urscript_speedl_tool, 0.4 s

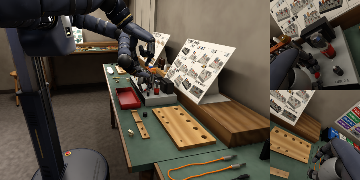R 25 138 586, 0 100 0, 100 0 6, 6, tips 15 32 124, 15 62 125, 6 43 74, -10 40 66, -21 39 60. L 58 380 921, 9 99 6, -83 11 -55, 22, tips 15 -28 124, 24 -67 125, 6 -64 125, -10 -40 64, -21 -39 57. Base. Camera 450, 0 38 92, 100 0 0

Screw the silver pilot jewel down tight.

speedl(in_tool([0.000, 0.000, 0.000, 0.00, 0.00, 0.00]), a=5) # right
rq_move(238) # right
set_thumb([0.000, 0.000, 0.000]) # right
set_index([0.000, 0.000, 0.000]) # right
set_middle([0.000, 0.000, 0.000]) # right
set_ring([0.000, 0.000, 0.000]) # right
set_little([0.000, 0.000, 0.000]) # right
speedl(in_tool([-0.002, 0.001, 0.001, 0.00, -0.01, -0.10]), a=5) # left
rq_move(161) # left
set_thumb([-0.001, 0.010, 0.002]) # left
set_index([0.000, 0.000, 0.000]) # left
set_middle([0.000, 0.000, 0.000]) # left
set_ring([0.000, 0.000, 0.003]) # left
set_little([0.000, -0.001, 0.004]) # left
set_base([0.000, 0.000, 0.000])
